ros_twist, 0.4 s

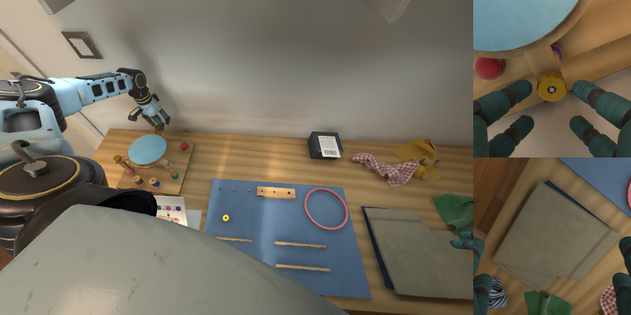R 378 -439 282, 0 0 -100, 50 87 0, 112, tips 19 -66 131, 19 66 131, -19 66 131, -19 -66 131. L 433 589 145, 9 0 -100, 3 100 0, 34, tips 19 25 130, 19 -25 131, -19 -25 131, -19 25 131. Base. Head 29 57. Camera 114 34 721, 47 26 -84, 48 -88 0

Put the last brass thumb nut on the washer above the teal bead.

right_twist: {linear: {x: 0.000, y: 0.000, z: 0.000}, angular: {x: 0.00, y: 0.00, z: 0.00}}
right_gripper: {position: 0.112}
right_thumb: {thumb_x: 0.000, thumb_y: 0.000, thumb_z: 0.000}
right_index: {index_x: 0.000, index_y: 0.000, index_z: 0.000}
right_middle: {middle_x: 0.000, middle_y: 0.000, middle_z: 0.000}
right_ring: {ring_x: 0.000, ring_y: 0.000, ring_z: 0.000}
left_twist: {linear: {x: -0.033, y: -0.064, z: 0.060}, angular: {x: 0.00, y: 0.00, z: 0.00}}
left_gripper: {position: 0.037}
left_thumb: {thumb_x: 0.000, thumb_y: 0.003, thumb_z: 0.000}
left_index: {index_x: 0.000, index_y: -0.006, index_z: 0.000}
left_middle: {middle_x: 0.000, middle_y: -0.005, middle_z: 0.000}
left_ring: {ring_x: 0.000, ring_y: 0.005, ring_z: 0.000}
cmd_vel: {linear: {x: 0.000, y: 0.000}, angular: {z: 0.000}}
head: {pan: 0.00, tilt: 0.00}
